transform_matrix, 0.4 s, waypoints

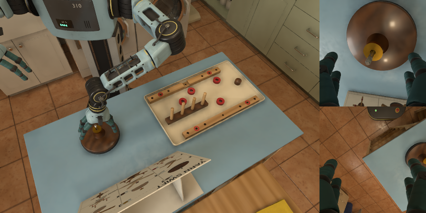R 411 -158 1106, 0 0 -100, 0 100 0, 112, tips 19 -66 131, 19 66 131, -19 66 131, -19 -66 131. L 505 132 889, 18 -17 -97, -41 88 -23, 112, tips 19 66 131, 19 -65 131, -19 -66 131, -19 66 131. Base. Camera 903 401 1689, -55 -3 -83, -6 100 1
right matrix: -1.000 0.000 -0.002 0.411 0.000 1.000 0.000 -0.158 0.002 0.000 -1.000 1.106; gripper: 0.112; thumb: 0.019 -0.066 0.131; index: 0.019 0.066 0.131; middle: -0.019 0.066 0.131; ring: -0.019 -0.066 0.131
left matrix: -0.895 -0.408 0.179 0.505 -0.437 0.883 -0.173 0.132 -0.088 -0.233 -0.968 0.889; gripper: 0.112; thumb: 0.019 0.066 0.131; index: 0.019 -0.065 0.131; middle: -0.019 -0.066 0.131; ring: -0.019 0.066 0.131
base: 0.000 0.000 0.000

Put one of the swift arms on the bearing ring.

right matrix: -1.000 0.000 -0.001 0.411 0.000 1.000 0.000 -0.157 0.001 0.000 -1.000 1.106
left matrix: -0.901 -0.394 0.179 0.497 -0.424 0.887 -0.182 0.141 -0.087 -0.240 -0.967 0.937; gripper: 0.102; thumb: 0.019 0.054 0.131; index: 0.019 -0.053 0.131; middle: -0.019 -0.054 0.131; ring: -0.019 0.054 0.131
base: 0.000 0.000 -0.001
